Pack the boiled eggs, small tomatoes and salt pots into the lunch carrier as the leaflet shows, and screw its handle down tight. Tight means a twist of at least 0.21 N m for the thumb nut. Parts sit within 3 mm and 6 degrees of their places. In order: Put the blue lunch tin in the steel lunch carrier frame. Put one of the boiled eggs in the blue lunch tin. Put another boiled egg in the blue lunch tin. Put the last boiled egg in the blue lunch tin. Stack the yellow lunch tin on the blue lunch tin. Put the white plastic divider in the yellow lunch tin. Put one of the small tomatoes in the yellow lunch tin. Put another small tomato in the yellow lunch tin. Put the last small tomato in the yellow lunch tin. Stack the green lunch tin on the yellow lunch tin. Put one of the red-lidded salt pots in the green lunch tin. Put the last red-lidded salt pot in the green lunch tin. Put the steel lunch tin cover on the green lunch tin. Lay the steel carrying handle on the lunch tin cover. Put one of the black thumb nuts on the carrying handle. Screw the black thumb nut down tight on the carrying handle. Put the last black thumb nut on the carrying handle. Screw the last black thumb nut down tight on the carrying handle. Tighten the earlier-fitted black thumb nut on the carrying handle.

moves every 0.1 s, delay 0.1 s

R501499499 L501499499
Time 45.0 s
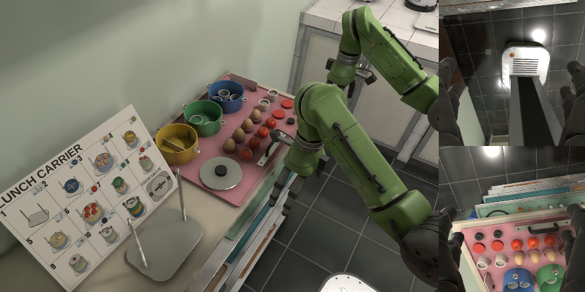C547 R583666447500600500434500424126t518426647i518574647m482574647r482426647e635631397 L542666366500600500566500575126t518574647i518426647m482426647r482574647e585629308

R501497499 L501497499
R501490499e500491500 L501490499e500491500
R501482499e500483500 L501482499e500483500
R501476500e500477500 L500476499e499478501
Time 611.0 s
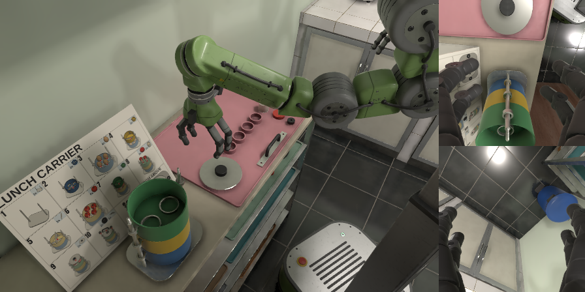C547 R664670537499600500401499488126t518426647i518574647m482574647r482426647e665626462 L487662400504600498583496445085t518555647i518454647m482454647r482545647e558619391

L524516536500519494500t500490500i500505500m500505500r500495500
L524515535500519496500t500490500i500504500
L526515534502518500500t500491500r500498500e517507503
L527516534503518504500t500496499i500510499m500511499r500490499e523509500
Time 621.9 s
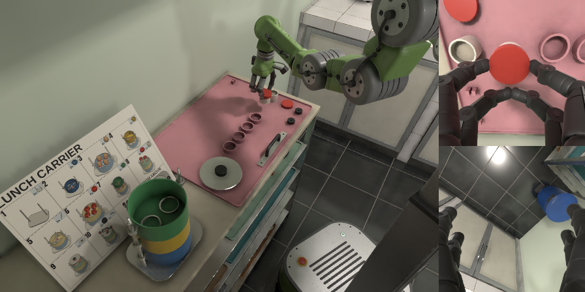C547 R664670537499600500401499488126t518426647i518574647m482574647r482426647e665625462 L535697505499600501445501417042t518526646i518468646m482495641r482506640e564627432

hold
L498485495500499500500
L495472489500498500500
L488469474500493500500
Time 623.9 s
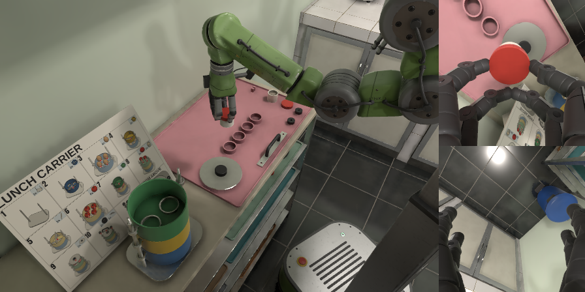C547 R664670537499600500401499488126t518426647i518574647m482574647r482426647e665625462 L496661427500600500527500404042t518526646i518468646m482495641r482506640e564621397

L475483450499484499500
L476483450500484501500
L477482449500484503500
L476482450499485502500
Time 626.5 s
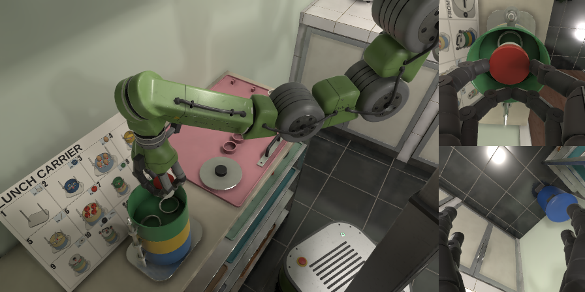C547 R664670537499600500401499488126t518426647i518574647m482574647r482426647e665625462 L462657360499600499585501447042t518526646i518468646m482495641r482506640e535616377

hold
L501506501501500499500
L501513501
L501518501
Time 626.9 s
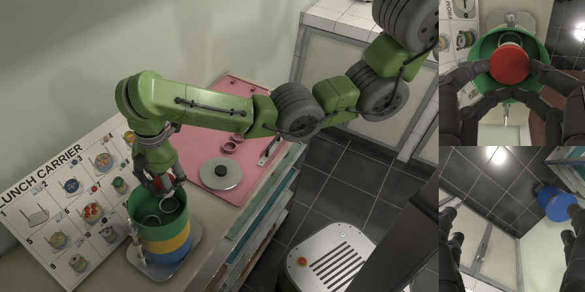C547 R664670537499600500401499488126t518426647i518574647m482574647r482426647e665625462 L462658361499600499585500447042t518526646i518468646m482495641r482506640e535617377

L501520500
L502520500
L502517500
L502513500
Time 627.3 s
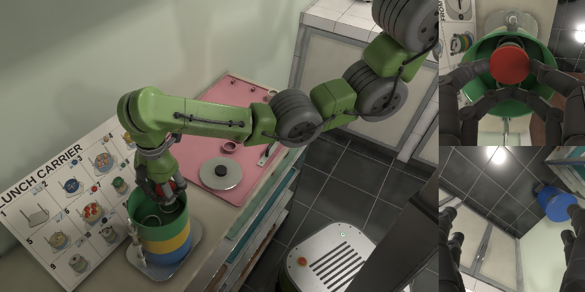C547 R664670537499600500401499488126t518426647i518574647m482574647r482426647e665625462 L462666361500600500585500447042t518526646i518468646m482495641r482506640e535621377

L501509501
L501505500
L501503500
hold
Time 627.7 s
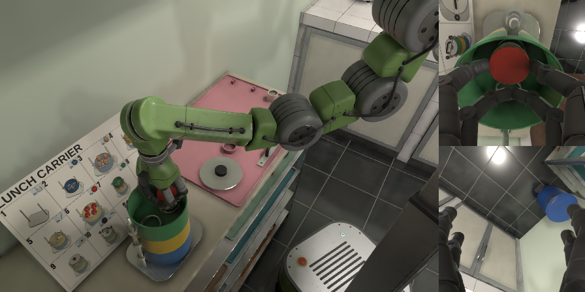C547 R664670537499600500401499488126t518426647i518574647m482574647r482426647e665625462 L462671361500600500585500447042t518526646i518468646m482495641r482506640e536624378

hold
hold
L502499499
L502500498
hold
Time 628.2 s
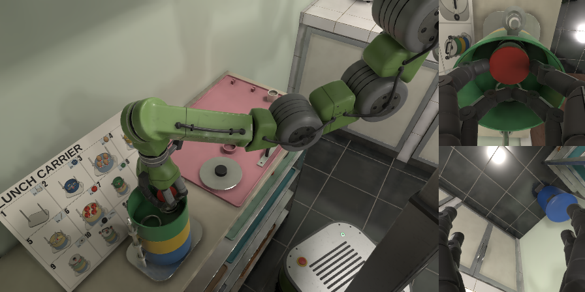C547 R664670537499600500401499488126t518426647i518574647m482574647r482426647e665625462 L462671361500600500585500447042t518526646i518468646m482495641r482506640e536624378

L502500499
hold
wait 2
L501502500
L501505500
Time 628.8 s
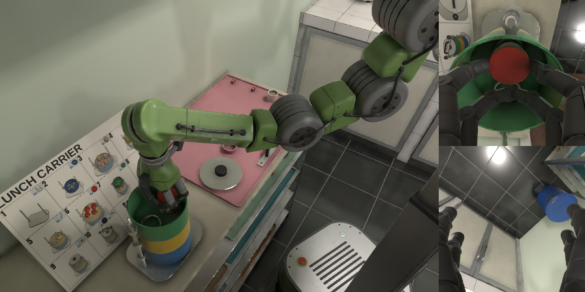C547 R664670537499600500401499488126t518426647i518574647m482574647r482426647e665625462 L462672361500600500585500447042t518526646i518468646m482495641r482506640e536624378

L501505500
L501504499
hold
hold
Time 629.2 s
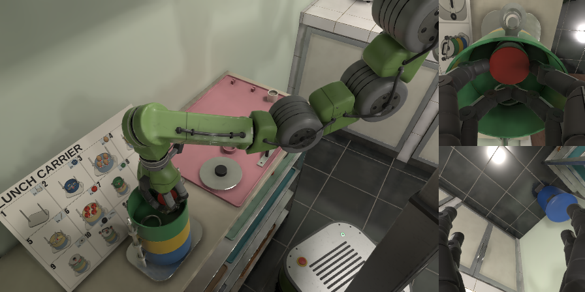C547 R664670537499600500401499488126t518426647i518574647m482574647r482426647e665625462 L462674361500600500585500447042t518526646i518468646m482495641r482506640e536625378

L502500500
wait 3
L500499500t500487496i500519496m500507497r500494497
L499499501t500501500i500501500m500501500r500499500
Li500499500m500499500r500501500
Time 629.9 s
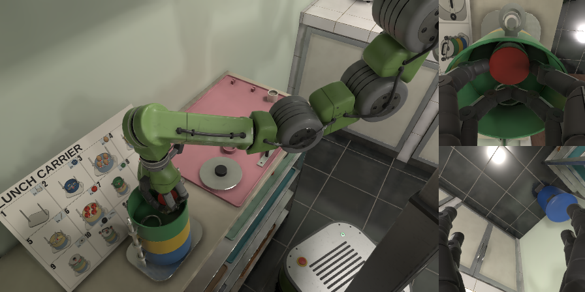C547 R664670537499600500401499488126t518426647i518574647m482574647r482426647e665625462 L462674361500600500585500447042t518526646i518468646m482495641r482506640e536625378

L501498501t500501500i500499500m500498500r500501500
L501495501t500501500i500498500m500498500r500502500
L501491500t500502500i500498500m500498500r500502500
L501486499t500507500i500492500m500485503r500515503
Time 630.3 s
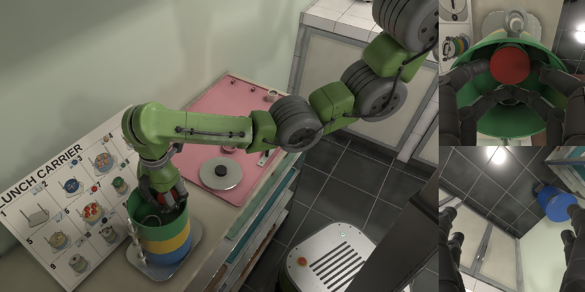C547 R664670537499600500401499488126t518426647i518574647m482574647r482426647e665625462 L462674362500600500585500447047t518529647i518466646m482492641r482508641e536625378

L502482499i500492500m500479504r500520504
L502478499t500503500i500496500m500480504r500520504
L501475500t500499500i500501500m500486503r500513503
L501476500i500504500r500508502
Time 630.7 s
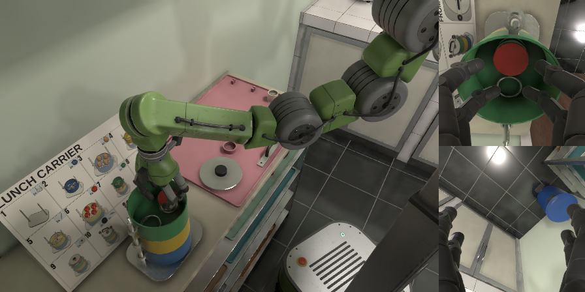C547 R664670537499600500401499488126t518426647i518574647m482574647r482426647e665625462 L462667361499600500585500447060t518535647i518459646m482475645r482525645e535622378

L501480500t500499500i500505500m500496501
L501489500i500505500
Li500505500
L501499499
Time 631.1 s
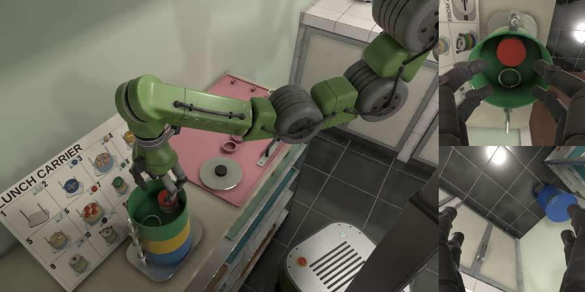C547 R664670537499600500401499488126t518426647i518574647m482574647r482426647e665625462 L462659362499600500585500447054t518533647i518464646m482468647r482532647e534618377

hold
hold
hold
L505488505501502500500t500502500i500498500m500497500r500503500
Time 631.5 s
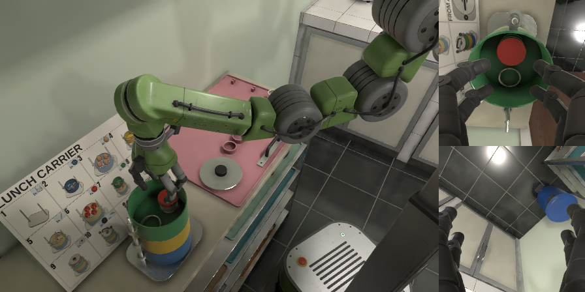C547 R664670537499600500401499488126t518426647i518574647m482574647r482426647e665625462 L462659361500600500585500447051t518533647i518467646m482467647r482533647e534618377

L510479513501503500500e508485506
L519487527500507500500t500502500e519490513
L528503539500510500500e529502518
L532513546500512499500e533508519
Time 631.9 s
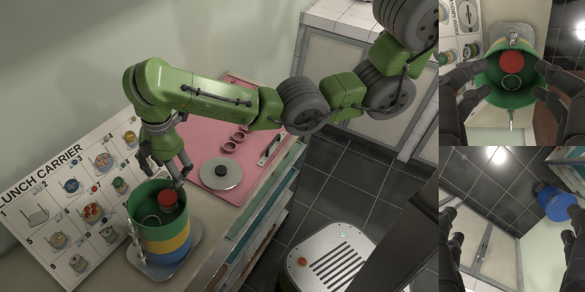C547 R664669537500600500401500488126t518426647i518574647m482574647r482426647e665625462 L467655369499600500581501441054t518535647i518465646m482465647r482535647e538614380

L532513546500512499500e531509517
L533515546500513499500e531512515
L533517545501513498500e530512513
L532517545501512496500e523508511
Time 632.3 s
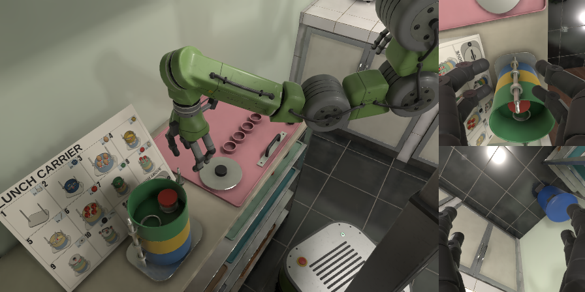C547 R664670537499600500401499488126t518426647i518574647m482574647r482426647e665625462 L479661389500600499569500428054t518535647i518465646m482465647r482535647e552619387

L531517545500512493500e517502511
L531517546499512492500
L531517546499512492500
L532516546499512496500
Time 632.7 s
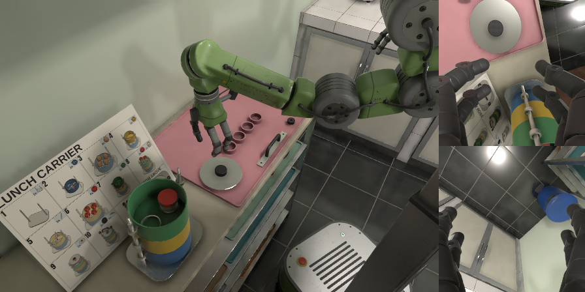C547 R664670537499600500401499488126t518426647i518574647m482574647r482426647e665625462 L492668408508600498556493417054t518535647i518465646m482465647r482535647e560621392

L533514547501512501500
L534514547502512503500
L532514545502512503500
L530514545502512502500
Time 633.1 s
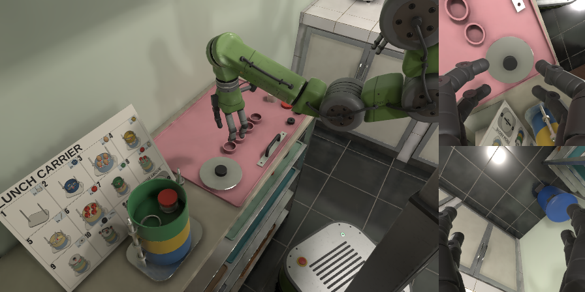C547 R664670537499600500401499488126t518426647i518574647m482574647r482426647e665625462 L505674428507600496541493409054t518535647i518465646m482465647r482535647e567626395

L530513545502512501500
L530514546502512501500
L531515546503512502500
L532515546504512503500e505510507
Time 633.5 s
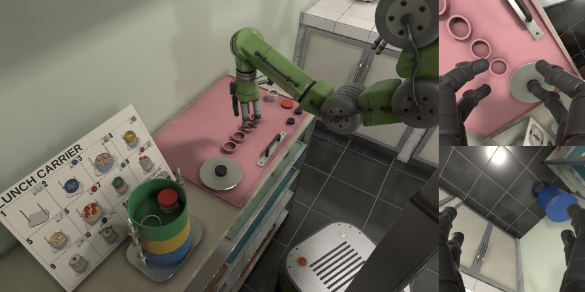C547 R664670537499600500401499488126t518426647i518574647m482574647r482426647e665625462 L518680447504600496524495403054t518535647i518465646m482465647r482535647e571630397

L533515545504512503500e504508508
L532516544504512502500
L531516544503512501500
L531514545502512500500
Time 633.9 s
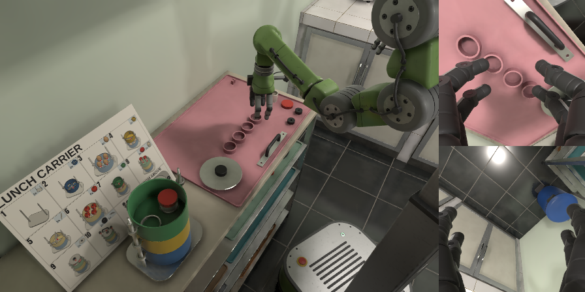C547 R664670537499600500401499488126t518426647i518574647m482574647r482426647e665626462 L531687466500600499507499400054t518535647i518465646m482465647r482535647e572634401

L532514546502512499500
L532514546502512499500
L532514546502512500500
L531514547501512500500
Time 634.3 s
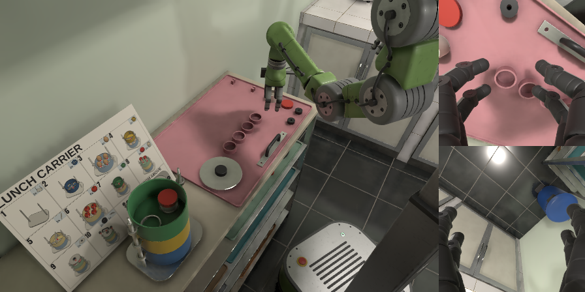C547 R664670537499600500401499488126t518426647i518574647m482574647r482426647e665626462 L544693485500600499490499401054t518535647i518465646m482465647r482535647e572635412

L529515546501512500500
L526513542502511500500
L524511537502509499500
L518507528502507499500
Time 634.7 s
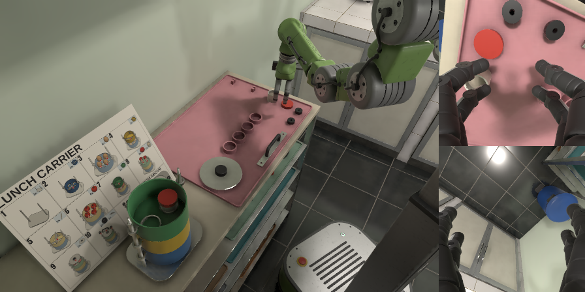C547 R664670537499600500401499488126t518426647i518574647m482574647r482426647e665626462 L556700503499600499474499403054t518535647i518465646m482465647r482535647e572633427

L513504518502505500500
L506502509
L501500502501501500500
hold
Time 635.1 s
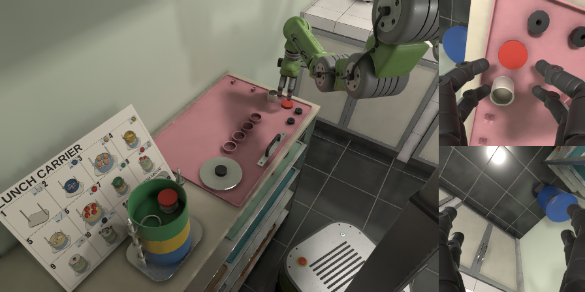C547 R664670537499600500401499488126t518426647i518574647m482574647r482426647e665625462 L561702511500600500468500405054t518535647i518465646m482465647r482535647e574631434

hold
hold
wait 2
L498500498
hold
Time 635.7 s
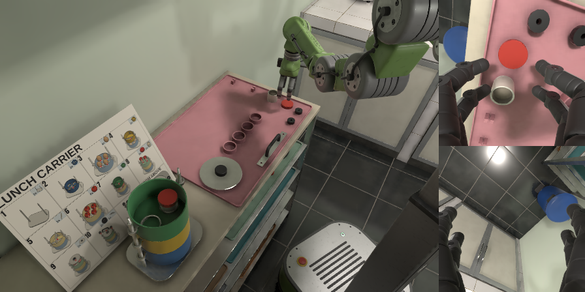C547 R664670537499600500401499488126t518426647i518574647m482574647r482426647e665625462 L560702511500600500468500405054t518535647i518465646m482465647r482535647e574631434

hold
L500499499
hold
L500505499500501500500
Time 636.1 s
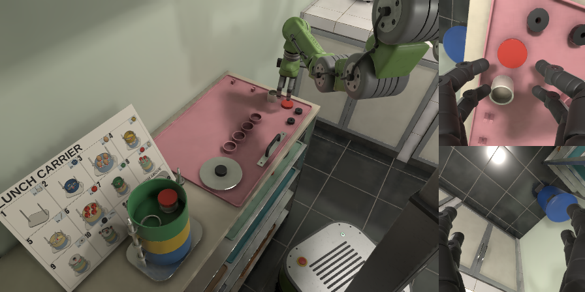C547 R664670537499600500401499488126t518426647i518574647m482574647r482426647e665625462 L560702510500600500468500405054t518535647i518465646m482465647r482535647e573631434

L499515498500502500500
L499523497500503500500
L499525498501504500500
L500522499501504500500
